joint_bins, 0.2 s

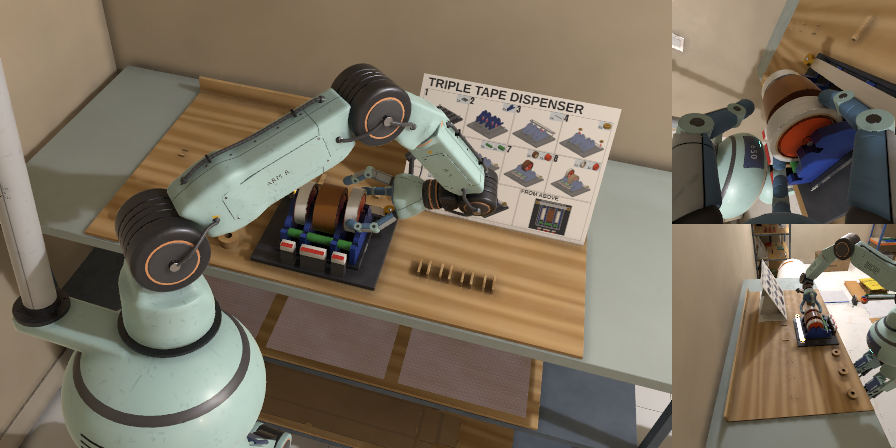R joints 45 57 79 43 102 22, 379 -191 131, -4 94 -34, 2 -34 -94, 88, tips 0 -46 147, 51 21 146, -51 21 147. Torso joints 280. Base. Camera -612 -445 1035, 69 21 -69, 32 -95 3

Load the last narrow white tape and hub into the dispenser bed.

128 129 128 128 128 128 131 128 128 128 128 128 128 128 128 128 128 128 128 128
